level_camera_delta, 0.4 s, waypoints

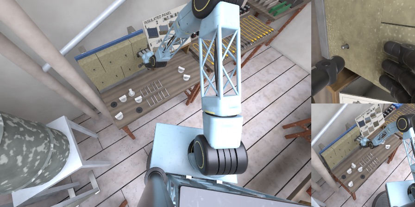R -96 810 769, -42 63 65, -34 -78 53, 58, tips 0 -41 175, 30 39 178, 0 40 178, -30 39 178. Base. Camera 1014, 0 91 42, 100 0 0

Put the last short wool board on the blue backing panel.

R507493488500500500501t500501500i500499500m500500500r500500500 B500500500
